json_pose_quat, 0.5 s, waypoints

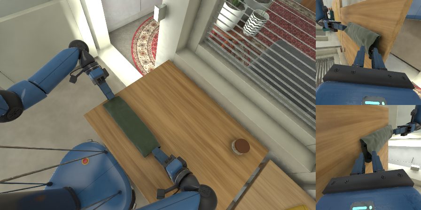R 402 -164 40, 0 84 -54, 0 54 84, 24. L 400 158 45, 0 -84 -54, 0 54 -84, 24. Base. Camera 293 -200 679, 35 27 -90, 76 -65 9
{"right": {"position": [0.402, -0.164, 0.040], "rotation": [0.000, 0.000, -0.878, -0.478], "gripper": 0.024}, "left": {"position": [0.400, 0.158, 0.045], "rotation": [0.001, 0.000, -0.878, 0.478], "gripper": 0.024}, "base": [0.000, 0.000, 0.000]}

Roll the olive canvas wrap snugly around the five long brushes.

{"right": {"position": [0.407, -0.161, 0.044], "rotation": [0.006, -0.008, -0.877, -0.480]}, "left": {"position": [0.407, 0.157, 0.045], "rotation": [0.021, 0.037, -0.877, 0.479]}}
